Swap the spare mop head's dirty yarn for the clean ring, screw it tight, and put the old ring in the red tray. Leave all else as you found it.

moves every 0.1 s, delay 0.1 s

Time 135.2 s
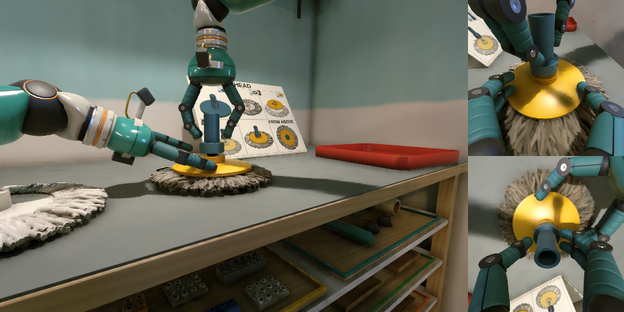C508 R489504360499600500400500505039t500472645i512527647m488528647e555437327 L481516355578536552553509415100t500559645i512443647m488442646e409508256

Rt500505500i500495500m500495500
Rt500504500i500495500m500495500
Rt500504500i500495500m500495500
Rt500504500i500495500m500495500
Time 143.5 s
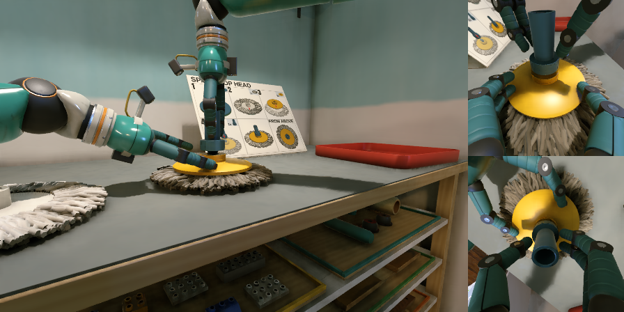C508 R489503361499600500522500598042t500470645i512529646m488529647e558445330 L481516355578536552552509415100t500559645i512443647m488442647e408507256

R500501501499553500500 Lm500500499
R500501501499553500500
R499500501500554500500e499497499 Lm500501500
R499500500500554500500
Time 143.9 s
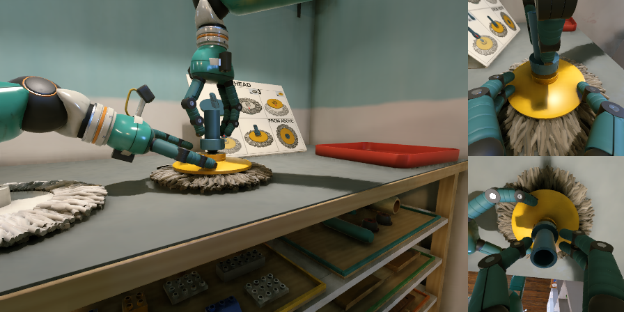C508 R489503361499600500580500560042t500470645i512529646m488529647e557444330 L481515355578536552552509415100t500559645i512443647m488442646e408507256

R500501500499554500500
R500500501499553500500e499498500
R500501501500553500500
R500501501500554500500
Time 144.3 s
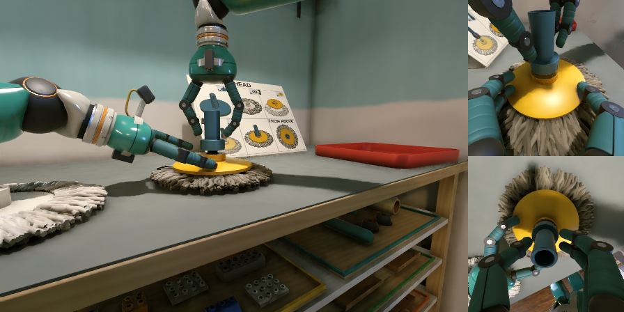C508 R489502361499600500599501484042t500470645i512529646m488529647e557443330 L481516355578536552552509415100t500559645i512443647m488442646e408507256

R500501501499554500500e499497499
R499500501499554500500 Lm500501501
R499501501500554499500
R499501501500554500500e499497499 Lt500497501
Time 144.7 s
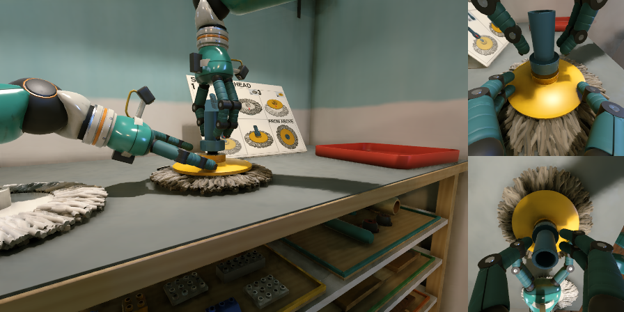C508 R489503361500600500548500412042t500470645i512529646m488529647e557441329 L481516355578536552552509415100t500559645i512443647m488442647e409507256

R500501501500553500500
R501501501499553500500
R499500501499554500500e499497498 Lm500501500
R499501501500554500500
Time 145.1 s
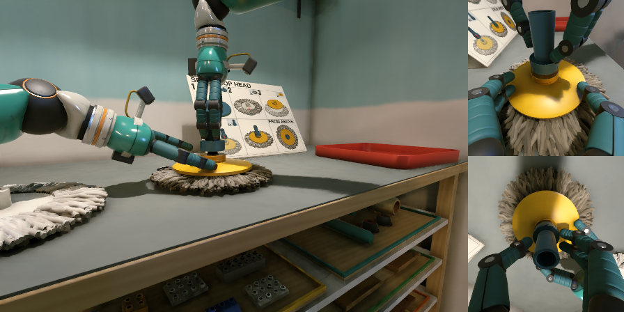C508 R489503361499600500470500405042t500470645i512529646m488529647e556439328 L481516355578536552552509415100t500559646i512443647m488442647e408507256

R500501501500554500500
R500500501500554500500e499496498
R500501501499554500500
R500501501499552500500
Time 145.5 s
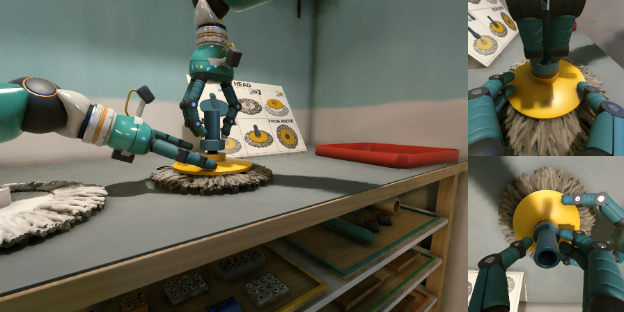C508 R489503361500600500410500457042t500470645i512529646m488529647e556437327 L481516355578536552552509415100t500559646i512443647m488442647e408507256

R500500501500543500500
R500500501500532500500e500499500
R499501501500518500500
Lt500498501
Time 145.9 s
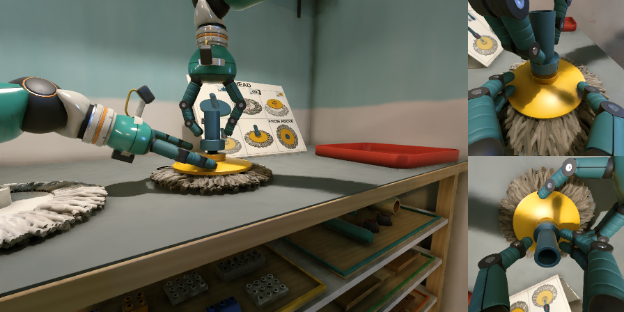C508 R489503361500600500400500503042t500470645i512529646m488529647e555436326 L481516355578536552552509415100t500559646i512443647m488442647e408507256

R500501501
Rt500503500i500497500m500496500
Rt500504500i500495500m500495500
Rm500495500
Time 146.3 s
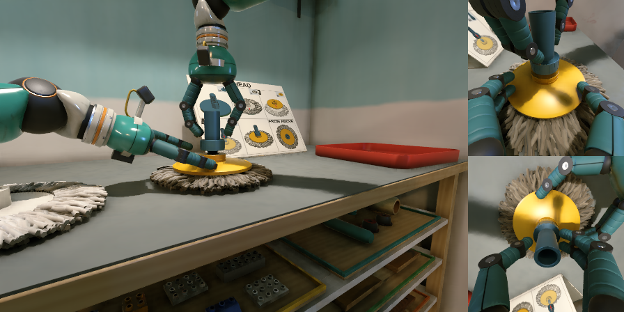C508 R489503361500600500400500505038t500472645i512527646m488526647e555436327 L481516355578536552552509415100t500559646i512443647m488442647e408507256

Rt500504500i500495500m500495500 Lt500498500
Rt500504500i500495500m500495500
Ri500495500m500495500
Rt500504500i500495500m500495500 Lm500501500
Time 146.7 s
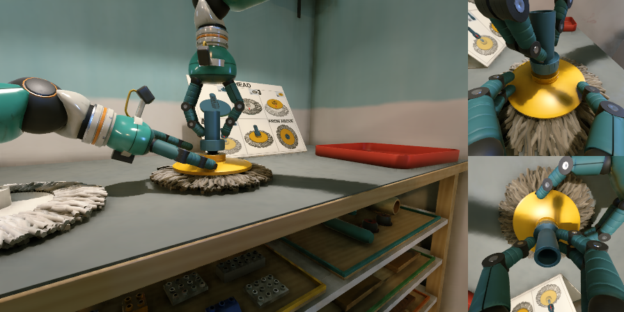C508 R489503361500600500400500505028t500476645i512522646m488521647e555436327 L481516355578536552552509415100t500559646i512443647m488442647e408507256

Rt500504501i500495500m500495500
Ri500501500m500499500
Rt500503499i500497499m500496499
Rt500514494i500488495m500488495
Rt500524488i500479492m500479491
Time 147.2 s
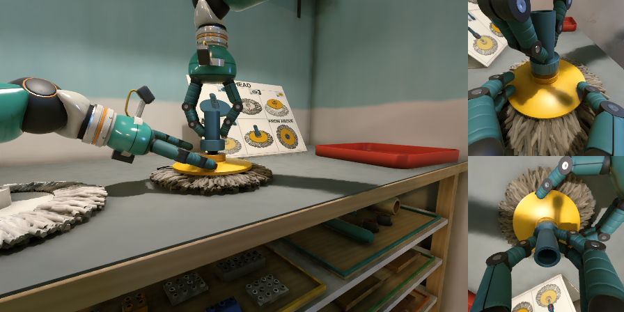C508 R489503361500600500400500505023t500479645i512520646m488519647e555436327 L481516355578536552552509415100t500560646i512443647m488442647e409507256

Rt500527486i500477490m500476489
Ri500477491
Rm500477490 Lt500497500
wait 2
R500500501500489500500
R499500501500477500500
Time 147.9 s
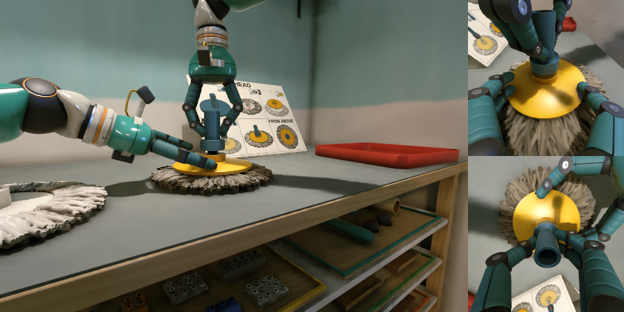C508 R489503361500600500400500503020t500481644i512518646m488518646e555436327 L481516355578536552552509415100t500559645i512443647m488442646e408507256

R499500501500463500500
R499500501500452500500e501506503
R499500501500448500500
R499500502500447500500
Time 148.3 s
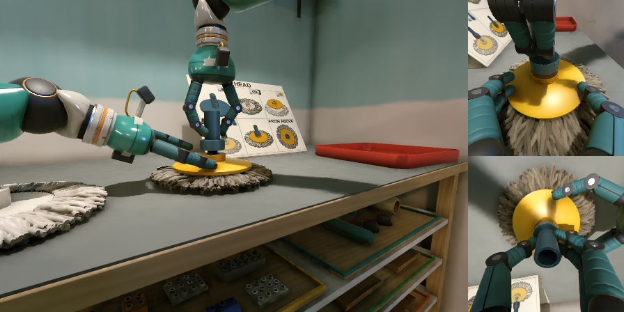C508 R489503361499600500416499446020t500481644i512518646m488518646e556438328 L481516355578536552552509415100t500559645i512443647m488442646e408507256

R499500501500447500500e500505502
R499500501501447500500
R499500501501447500500
R499500501501446500500e500505503
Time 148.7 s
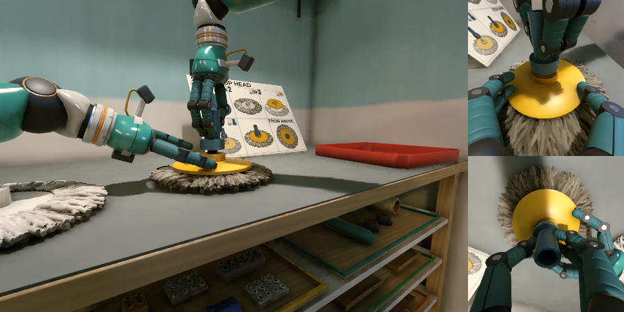C508 R489503361499600500480500402020t500481644i512518646m488518646e556439328 L481516355578536552552509415100t500559645i512443647m488442646e408507256

R499500501500446500500
R500500501500447500500
R500500501501447500500e501505502
R500500501501447500500
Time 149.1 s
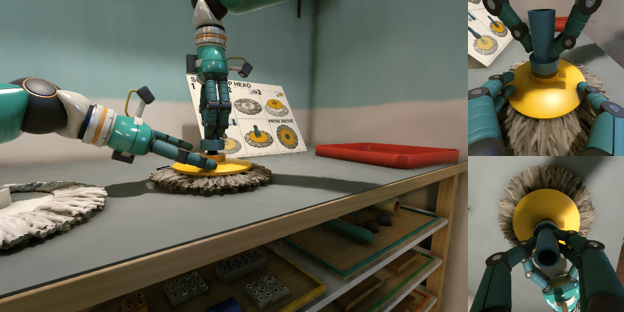C508 R488503361499600500548500412020t500481644i512518646m488518646e556441329 L481516355578536552552509415100t500559645i512443647m488442646e408507256

R499500500500447500500 Lm500502501
R499500500500447500500e501504502 Lt500498501
R500500500500447500500
R500500501500446500500
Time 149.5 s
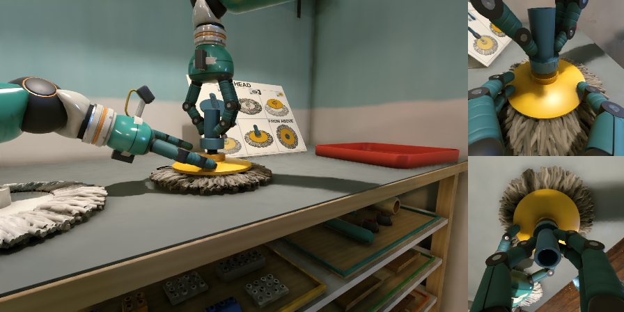C508 R488502361500600500596500473020t500481644i512518646m488518646e556443330 L481516355578536552552509415100t500559645i512443647m488442647e408507256

R500501500500446500500e501505501 Lm500502500
R500501500500447500500
R501501501500447500500
R500499501500447501500e502503501
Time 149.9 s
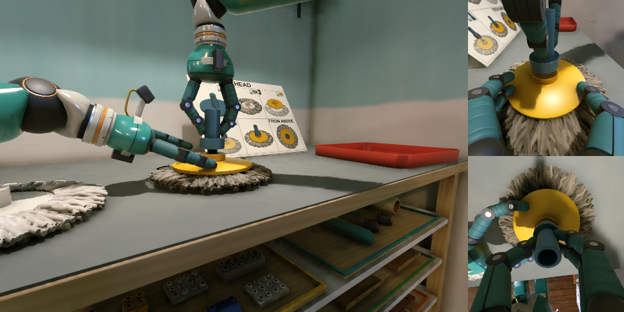C508 R489502360500600500586500551020t500481644i512518646m488518646e557444330 L481516355578536552552509415100t500559646i512443647m488442647e408507256

R500500500500447500500
R500501501500447500500
R500500501500447500500e501504502
R501500501500447500500
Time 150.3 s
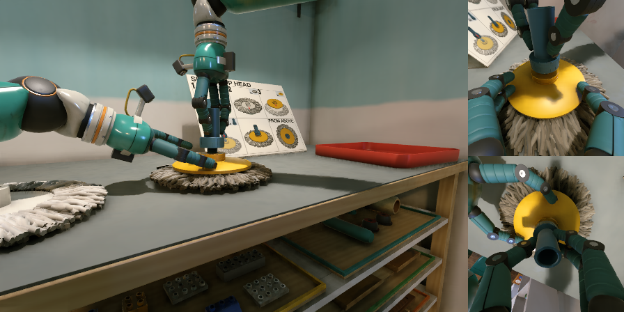C508 R489502360500600500524500597020t500481644i512518646m488518646e557445330 L481515355578536552552509415100t500559646i512443647m488442647e408507256

R501501501500447500500
R500501501500448500500e501505501
R500500501500458500500
R500500501500470500500
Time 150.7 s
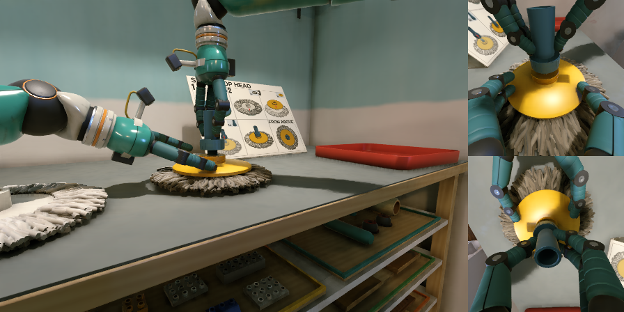C508 R489503360500600500441500581020t500481644i512518646m488518646e558448331 L481516355578536552552509415100t500559646i512443647m488442647e409508256

R500500501500484500500
R500500501500495500500
hold
R500501501500500500500
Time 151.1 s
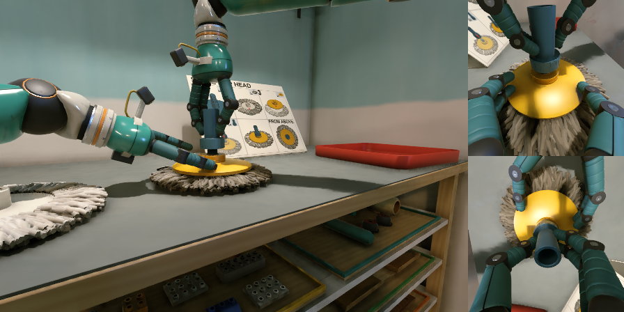C508 R489502360500600500426500567020t500481644i512518646m488518646e558447331 L481516355578536552552509415100t500559646i512443647m488442647e409507256

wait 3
R500500501
R500499501
hold
R500499501 Lt500498500
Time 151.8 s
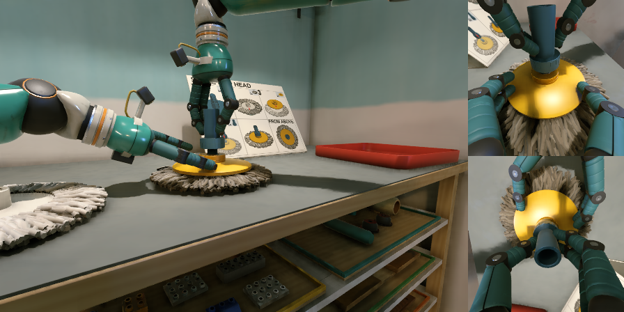C508 R489502360500600500426500567020t500481644i512518646m488518646e558447331 L481516355578536552552509415100t500559646i512443647m488442647e409507256

R500498501
R500496501
R499495501
R499495501
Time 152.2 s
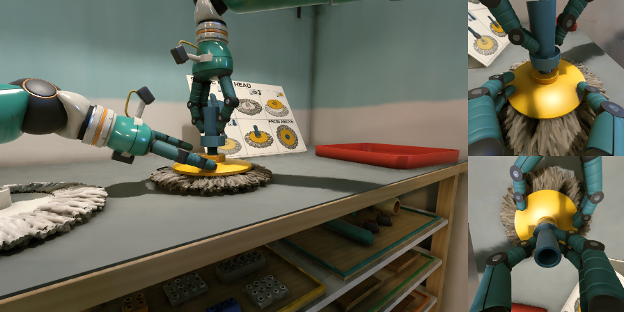C508 R489500361500600500426500567020t500481644i512518646m488518646e558447331 L481516355578536552552509415100t500559645i512443647m488442647e409507256

R500495501
R500496501
R500496501 Lt500497500
R499496501
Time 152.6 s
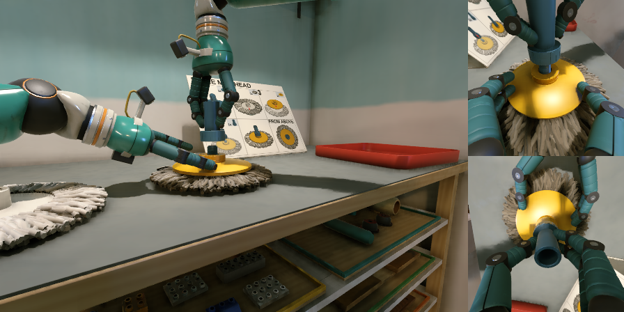C508 R489498361500600500426500567020t500481644i512518646m488518646e558446331 L481516355578536552552509415100t500559645i512443647m488442647e409507256

R499496501
R500496501
R500496501
hold
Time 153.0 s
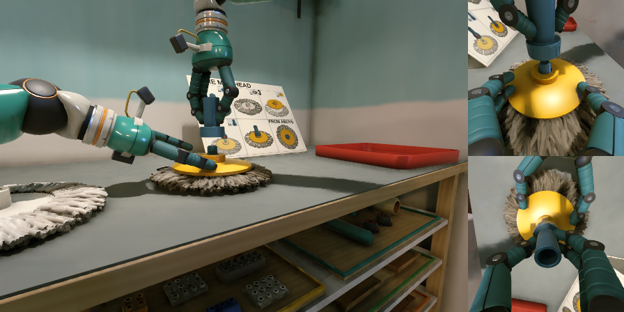C508 R489496361500600500426500567020t500481644i512518646m488518646e557445330 L481516355578536552553509415100t500559645i512443647m488442646e409507256

Lm500503501
Lt500497501
hold
R502501501 L498510500
R506501501500501500500 L498508499499500504500
R511500502500503500500 L496504499
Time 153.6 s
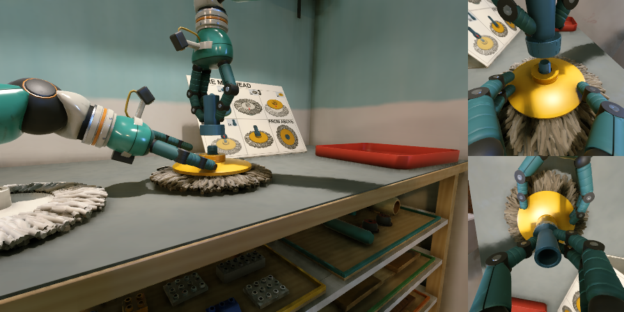C508 R490496361500600500426500567020t500481644i512518646m488518646e558445330 L481516355578536552553509415100t500559645i512443647m488442647e408507256

R516500502500505500500 L495500498498500505500t500498501
R520501502499506500500e518504499 L493496496498500506500t500499501m500502500
R523501502499506500500 L492491494497500506500
R525501502500506500500 L490489492496499506500t500498500i500501500
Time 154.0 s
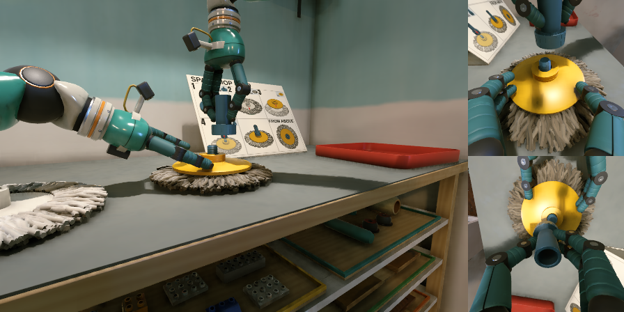C508 R497496361500600500431500572020t500481644i512518646m488518646e566446329 L478515353575543551552509415097t500557646i512443647m488444647e405502256

R525499502500506500500 L489488490495499507500t500493500i500505500m500503500
R525501503500506499500 L487492488494500508500t500499500i500501500m500501500
R524501503500507499500 L484493487494500509500t500492500i500507500m500507500
R524501502500507500500 L482494485493499510500t500501500i500501500m500501500
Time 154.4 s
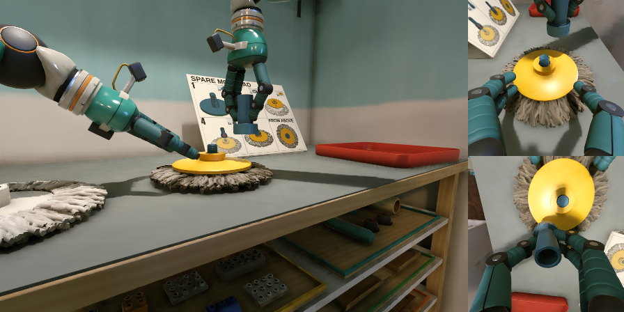C508 R507496362500600500437500578020t500481644i512518646m488518646e573445328 L474511349570553548552508415090t500553646i512445647m488446647e401496256

R524501501500506500500 L481494483492499511500t500493499i500507500m500506500
R524503501499506500500 L481495482491499511500t500503499i500501500m500500499
R524504502499507500500 L480495482491499511500t500495500i500506500m500506500
R524504502500507500500 L479495483492499512500t500502500i500500499m500499500
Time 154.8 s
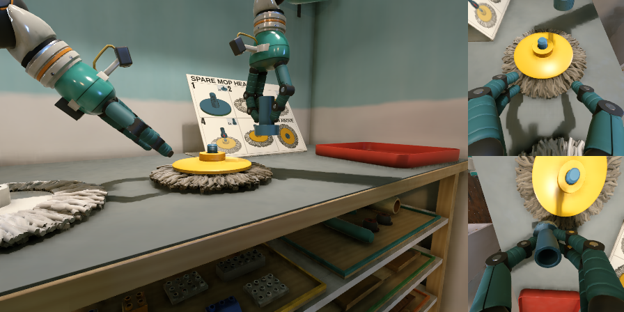C508 R519497363500600499446500584020t500481644i512518646m488518646e584446324 L464508341558570541553507415083t500551646i512450647m488450647e394484253

R524504502500507499500 L480496483492499512500m500499500
R525506501500506499500 L481496482491499511500t500501500i500501500m500501500
R524506500500506500500 L480496482491499511500t500496500i500504501m500505500
R524506501500507500500 L480496483491499511500t500497500i500503501m500502500
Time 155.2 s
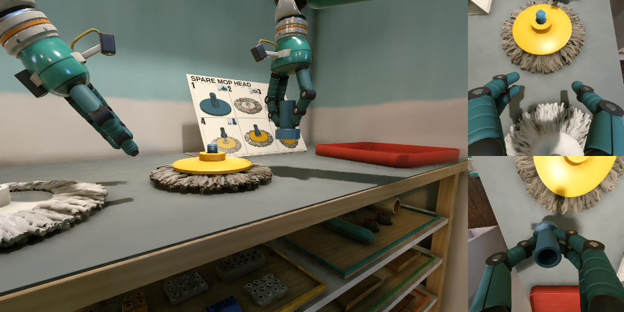C508 R529499364500600500455500589020t500481644i512518646m488518646e592447321 L455507333544584533553505415083t500551646i512451646m488451647e391475252

R524507501500507500500 L481496483492499511500t500488499i500509500m500507500
R524507501500507500500 L481496483492499511500t500500499i500501500m500501500
R524506501500507500500 L480496483491499512500t500493499i500506499m500507499
R523507501500506500500 L480496483491499512500t500502500i500499500m500501500
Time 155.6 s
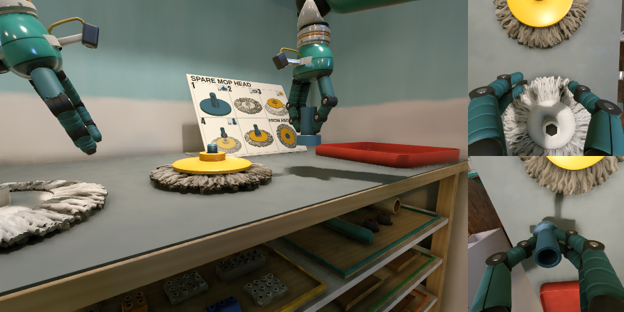C508 R540502364500600500465500594020t500481644i512518646m488518646e599449317 L446505325529593523554504416070t500544645i512457647m488456647e390468251

R521509501500505500500 L480496483491499511500
R517512500500505500500 L480495482492499511500t500501500i500499500m500499500
R513514500500504499500 L480496482492499511500
R508516500 L482496484492499510500t500497500i500502500m500502500
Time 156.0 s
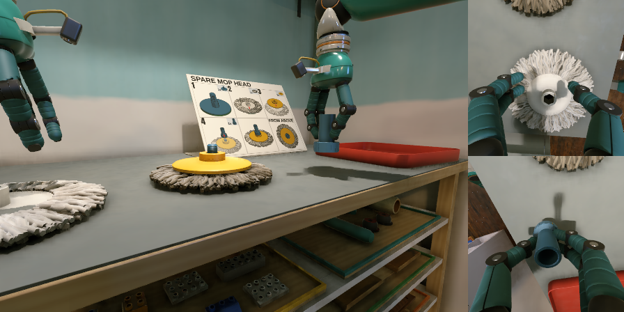C508 R548506364500600500473500596020t500481644i512518646m488518646e604450314 L437503317512599511555503416070t500544645i512457647m488457647e390462250

R503516500500501500500 L484497487493499509500t500491500i500507500m500507500
R501514500 L487498489494500508500t500497500i500502500m500502500
R501511500 L491499492496500506500t500491499i500507499m500507499
R500507500 L495500496498500503500t500503500i500499500m500498500
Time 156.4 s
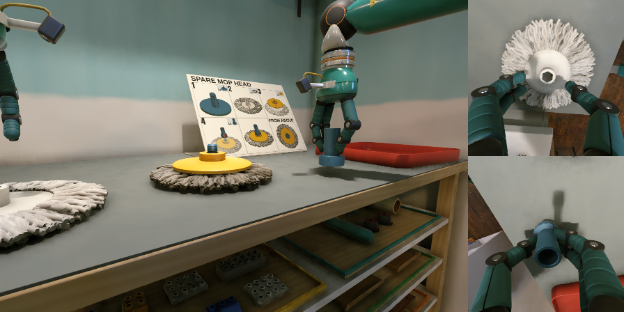C508 R550512364500600500474500597020t500481644i512518646m488518646e604451313 L430502312500600502555502417060t500539645i512461647m488461647e390460250

L498500499499500501500m500498500
hold
L500500500i500498500
hold
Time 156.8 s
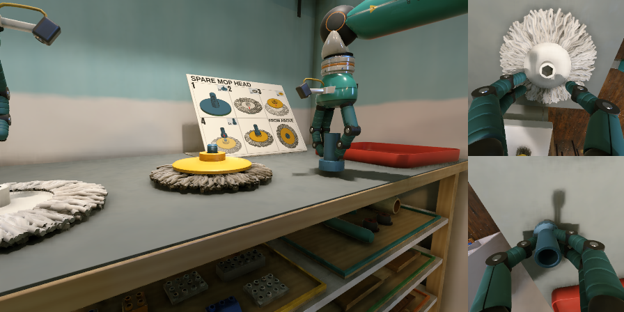C508 R550514364500600500474500597020t500481644i512518646m488518646e604451313 L429502311498600500555501417064t500541645i512460647m488460646e390459250

hold
hold
R500499499
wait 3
R500501500
R500502500
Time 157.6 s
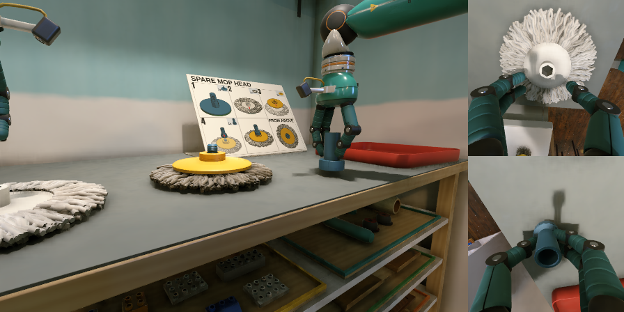C508 R550514364500600500474500597020t500481644i512518646m488518646e604451313 L429502311498600500555501417064t500541645i512460647m488460646e390459250

R500503500
R500504500
R500504500
R500503500
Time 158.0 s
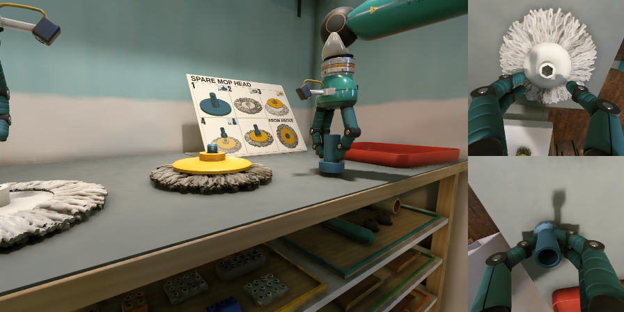C508 R550515364500600500474500597020t500481644i512518646m488518646e604451313 L429502311498600500555501417064t500541645i512460647m488460646e390459250

R500503500
R500503500
R500503500
R500503500
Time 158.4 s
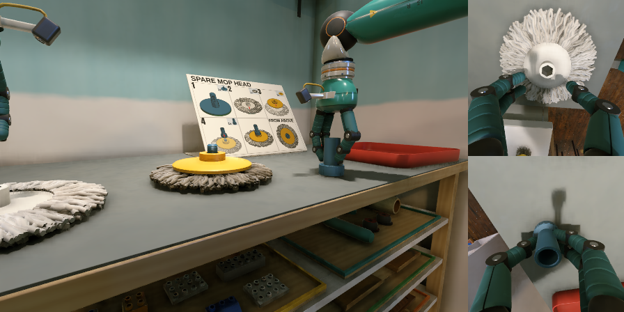C508 R550516364500600500474500597020t500481644i512518646m488518646e604451313 L429502311498600500555501417064t500541645i512460647m488460646e390459250

R500504500m500478491
R500500500
hold
hold
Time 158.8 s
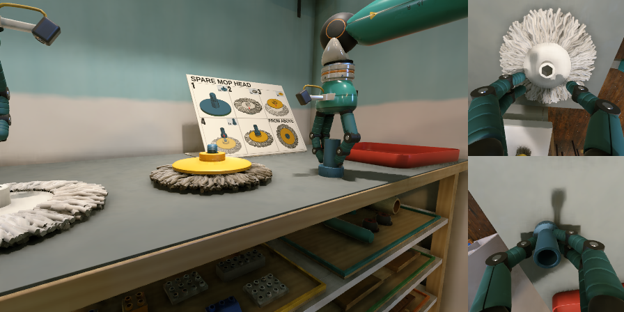C508 R550517364500600500474500597020t500481644i512518646m488518646e604451314 L429502311498600500555501417064t500541645i512460647m488460646e390459250

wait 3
Rt500519492i500484494m500484495
Rt500506498i500495499m500495499
Rt500499500i500501500m500501500
Rt500498500i500502500m500502500
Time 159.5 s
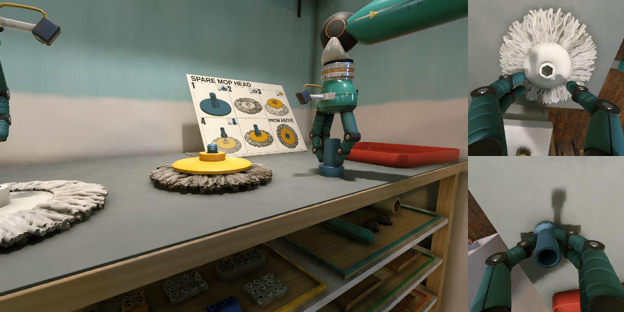C508 R550517364500600500474500597022t500479645i512519646m488518647e604451313 L429502311498600500555501417064t500541645i512460647m488460646e390459250

Rt500497500i500503500m500503500
Rt500496500i500505500m500505500
Rt500486500i500514500m500515500
Rt500488501m500513500
Rt500492501i500509500
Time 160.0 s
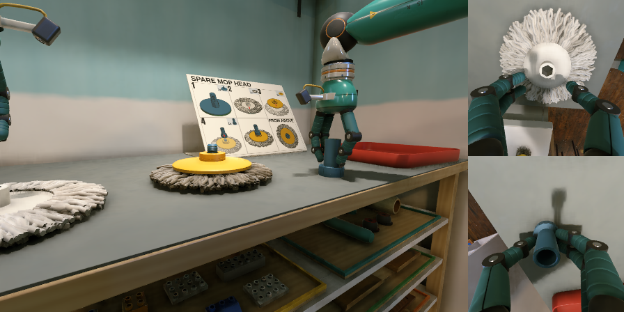C508 R550517364500600500474500597034t500474645i512525646m488524647e604451313 L429502311498600500555501417064t500541645i512460647m488460646e390459250

hold
Rt500499500i500501500
hold
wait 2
R500494500t500498500i500502500m500502500
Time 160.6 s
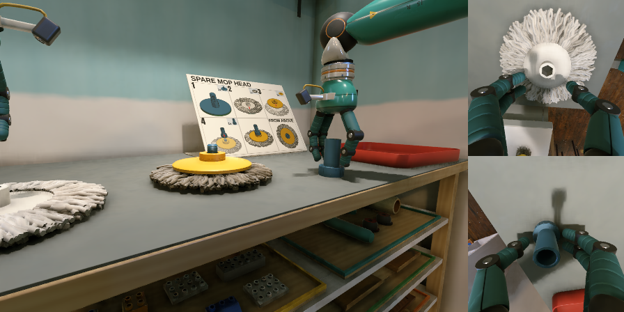C508 R550517364500600500474500597052t500465645i512534646m488534647e604451313 L429502311498600500555501417064t500541645i512460647m488460646e390459250

R500487500t500497500i500504500m500504500
R500480500t500497500
R499474500t500496500i500504500m500504500
R498471500i500503500m500503500
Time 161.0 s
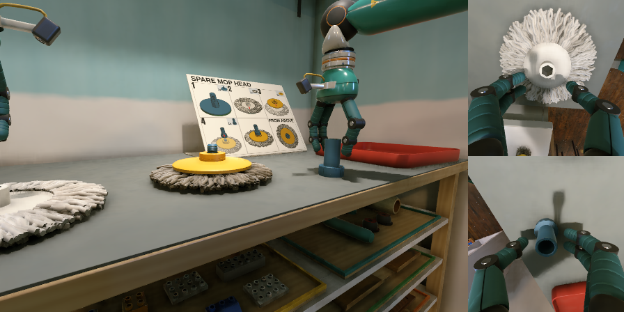C508 R550509364500600500474500597058t500462645i512537646m488537647e605451313 L429502311498600500555501417064t500541645i512460647m488460646e390459250

R495472500t500497500i500503500m500503500
R487479500
R478488499
R472495499
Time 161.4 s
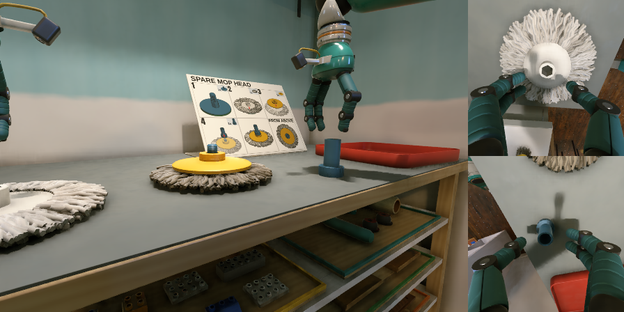C508 R546500364500600500474500597063t500459645i512539646m488540647e602450314 L429502311498600500555501417064t500541645i512460647m488460646e390459250

R468499499
R466501498
R466501497
R466501497
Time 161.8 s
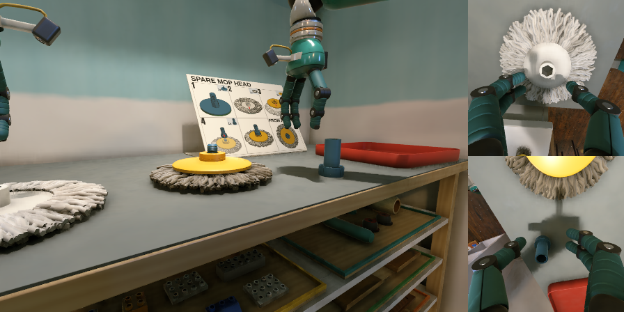C508 R530499363500600500474500597064t500459645i512540646m488540647e591446321 L429502311498600500555501417064t500541645i512460647m488460646e390459250

R465500498e476498511
R465500498
R465501498
R465500498
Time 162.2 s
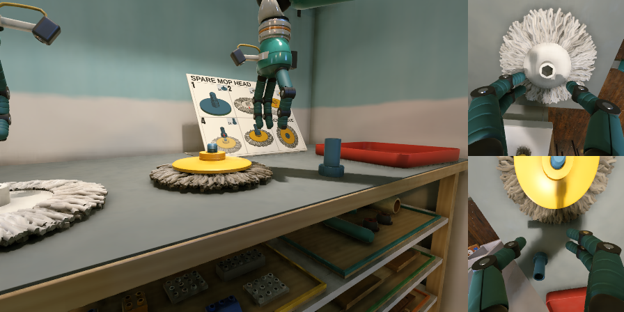C508 R516501363500600500474500597064t500459645i512540646m488540647e580446326 L430503311498600500555501417064t500541645i512460647m488460646e391460250

R466501498
R466501498
R466501498
R467502498e472501505
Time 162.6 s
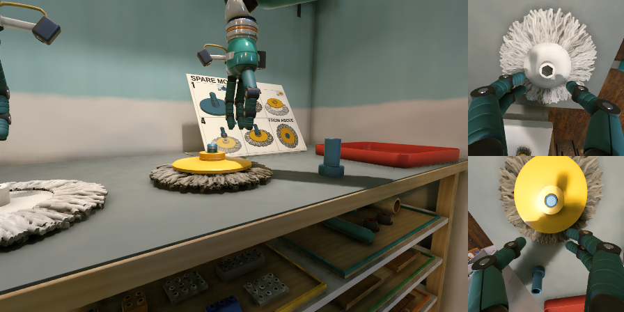C508 R500500361500600500474500597064t500459645i512540646m488540647e566443328 L429502311498600500555501417064t500541645i512460647m488460646e390459250

R469504498
R477512498
R485519499
R493523500
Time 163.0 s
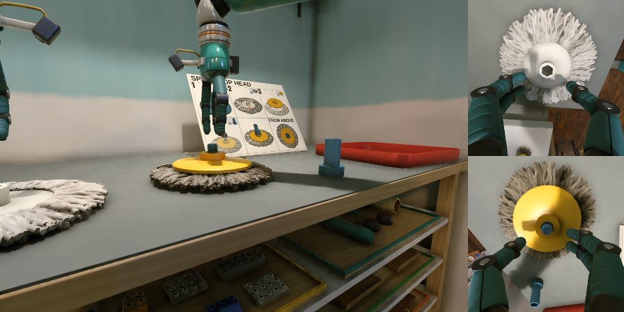C508 R491505361500600500474501597064t500459645i512540646m488540647e559445330 L430503311498600500555501417064t500541645i512460647m488460646e391460250

R498523500
R500518500
R500512500
R501506500
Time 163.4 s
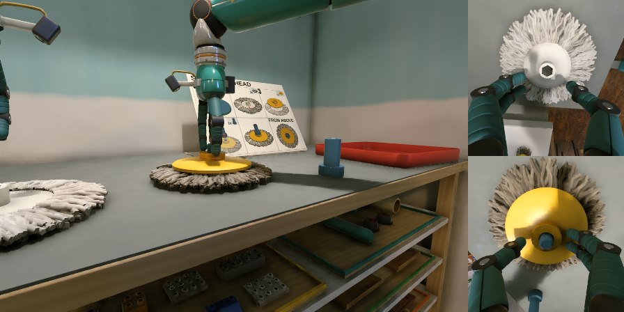C508 R490513361500600500474500597064t500459645i512540646m488540647e558448331 L430503311498600500555501417064t500541645i512460647m488460646e391460250

hold
hold
hold
R500501500
R501502500
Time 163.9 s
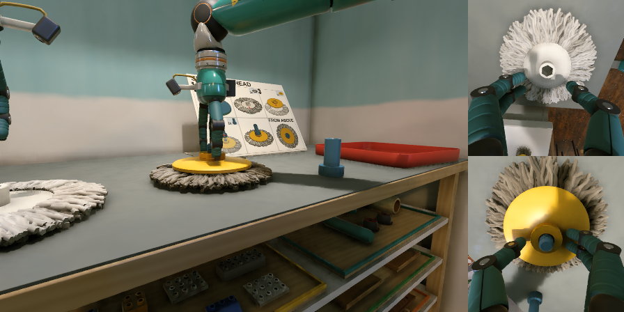C508 R490514361500600500474500597064t500459645i512540646m488540647e558448332 L430503311498600500555501417064t500541645i512460647m488460646e391460250

R501503500
R501503500
hold
R500502500
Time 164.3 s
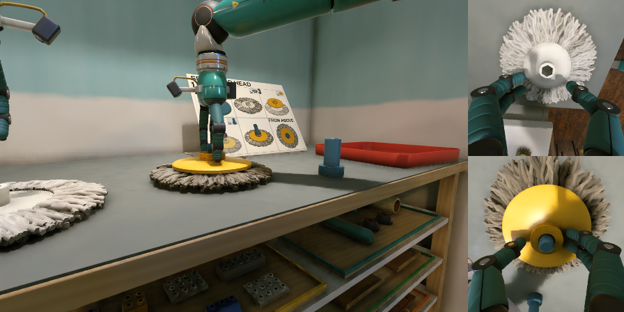C508 R490515361500600500474500597064t500459645i512540646m488540647e558448332 L430503311498600500555501417064t500541645i512460647m488460646e391460250

Re501504501
hold
hold
hold
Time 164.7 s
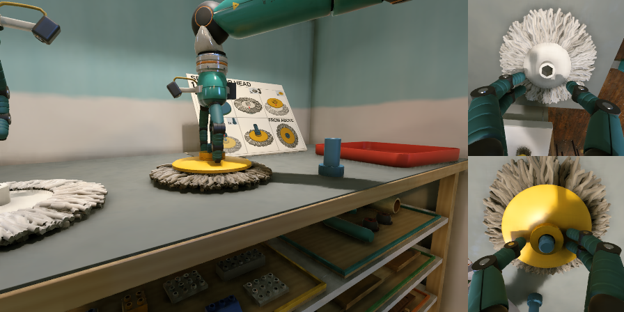C508 R490515361500600500474500597064t500459645i512540646m488540647e558449332 L430503311498600500555501417064t500541645i512460647m488460646e391460250

Rt500505500i500495500m500495500
hold
Rt500505500
Rt500505500i500495500m500495500
Rt500505500i500495500m500495500
